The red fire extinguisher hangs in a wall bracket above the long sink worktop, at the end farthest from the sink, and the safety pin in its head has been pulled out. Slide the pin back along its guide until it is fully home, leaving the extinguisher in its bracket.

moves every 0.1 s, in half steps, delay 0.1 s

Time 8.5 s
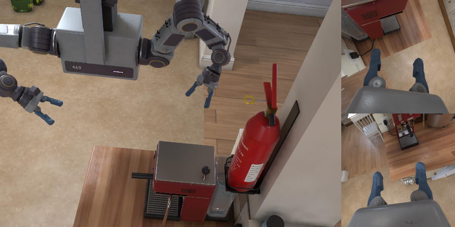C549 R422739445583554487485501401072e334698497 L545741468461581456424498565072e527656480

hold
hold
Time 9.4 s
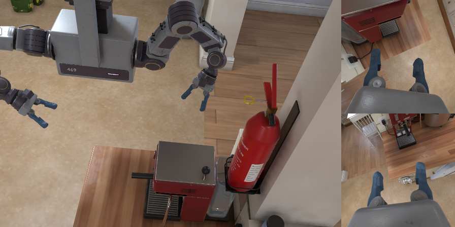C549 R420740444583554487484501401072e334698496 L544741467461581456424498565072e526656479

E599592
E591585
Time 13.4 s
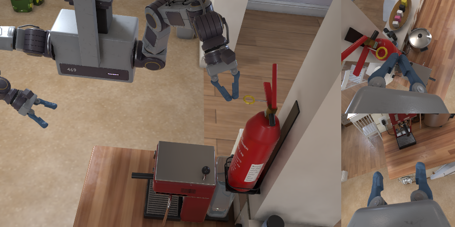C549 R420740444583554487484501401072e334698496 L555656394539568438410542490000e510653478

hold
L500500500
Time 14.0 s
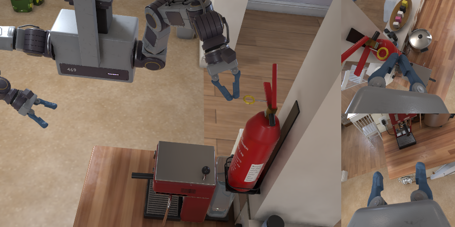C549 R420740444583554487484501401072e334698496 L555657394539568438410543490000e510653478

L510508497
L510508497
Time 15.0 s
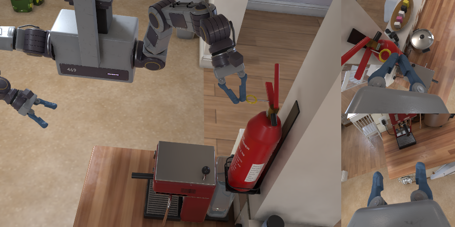C549 R420740444583554487484501401072e334698496 L560658393539568438410543490000e513654478

L514500499
L514502499
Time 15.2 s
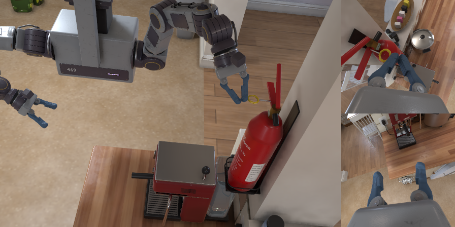C549 R420740444583554487484501401072e334698496 L561658393539568438410543490000e514654478

L514502499
L514502499
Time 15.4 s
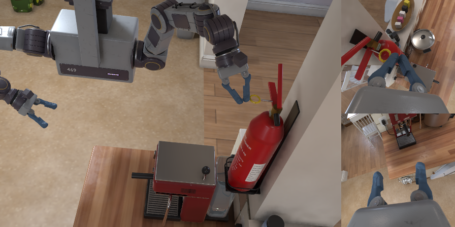C549 R420740444583554487484501401072e334698496 L562658393539568438410543490000e515654477

L514500499
L514500499
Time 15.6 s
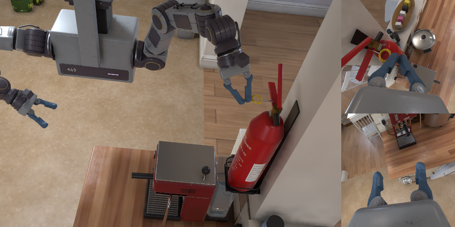C549 R420740444583554487484501401072e334698496 L564658393539568438410543490000e516654477

L514500499
L514500499
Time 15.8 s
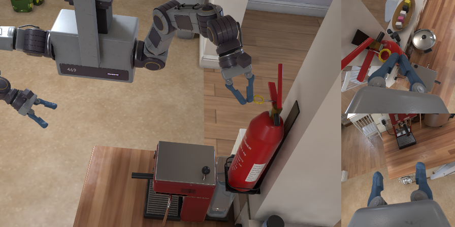C549 R420740444583554487484501401072e334698496 L565658393539568438410543490000e516655477

L514500499
L514500499
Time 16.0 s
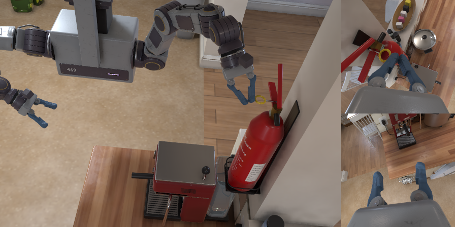C549 R420740444583554487484501401072e334698496 L566658393539568438410543490000e517655476

L514500499
L513498497
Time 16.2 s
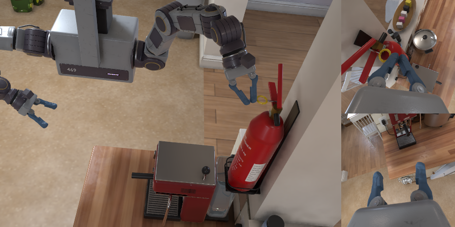C549 R420740444583554487484501401072e334698496 L567658393539568438410543490000e518655476

L512498499
L512498499
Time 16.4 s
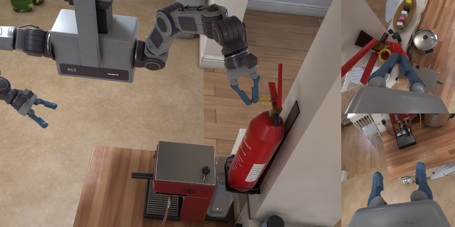C549 R420740444583554487484501401072e334698496 L568658393539568438410543490000e519656475

L512498499
L500500500500500500500
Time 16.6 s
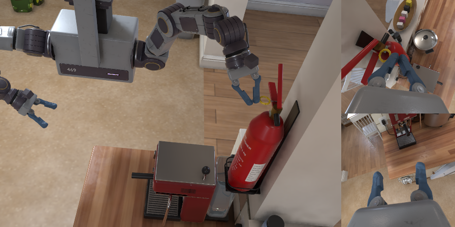C549 R420740444583554487484501401072e334698496 L568658393539568438410543490000e519656475

hold
hold
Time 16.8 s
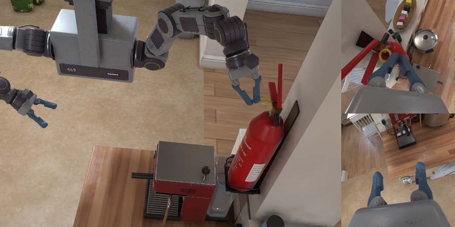C549 R420740444583554487484501401072e334698496 L568658393539568438410543490000e519656475

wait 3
L496498501
L490498500
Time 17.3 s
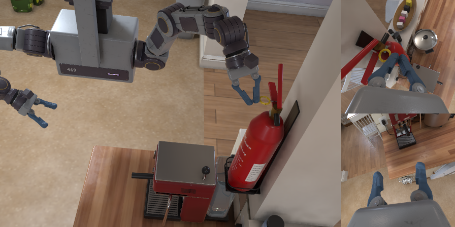C549 R420740444583554487484501401072e334698496 L568658393539568438410543490000e519656476

L483498501
L478500502
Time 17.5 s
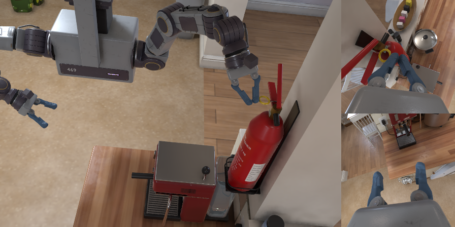C549 R420740444583554487484501401072e334698496 L567658393539568438410543490000e518655476

L474500503
L467498503498500501540
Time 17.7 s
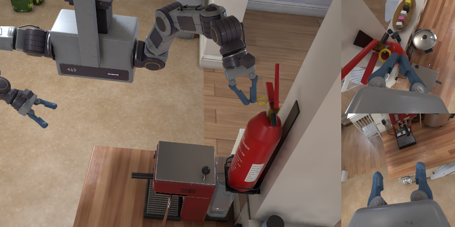C549 R420740444583554487484501401072e334698496 L564658393539568438410543490000e516654477

L450496504498500501540
L435496505500500500540
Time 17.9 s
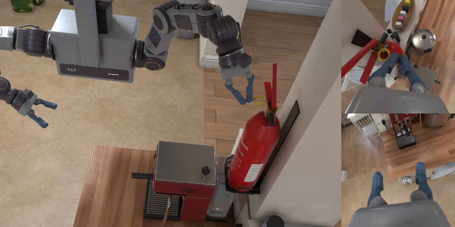C549 R420740444583554487484501401072e334698496 L562658393539568438410542490000e514654478

L425496505500500500540
L422492505500500500540
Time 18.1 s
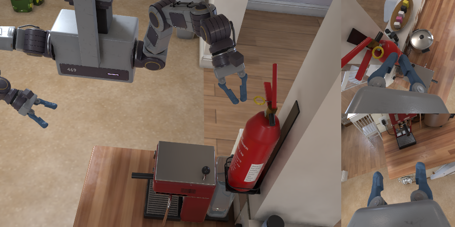C549 R420740444583554487484501401072e334698496 L556658394539568438410542489011e509652480

L428492505500500500540e464492523
L437490504500500500540e472494519
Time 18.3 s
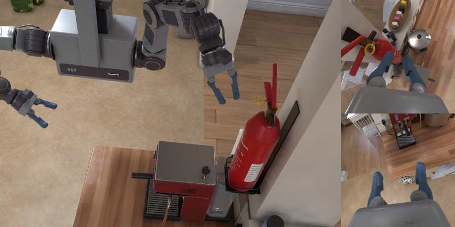C549 R420740444583554487484501401072e334698496 L550657394539567437410542489028e505652482

L450492504503500500539
L462492504
